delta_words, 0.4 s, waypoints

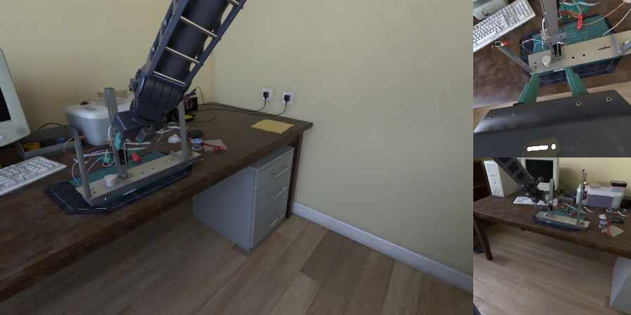R -280 239 612, -55 70 45, 64 0 77, 51. Camera 442, 1 42 91, 100 -2 0

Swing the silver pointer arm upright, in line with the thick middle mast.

R right 19 up 8 near 17 tipaway 0 open 59
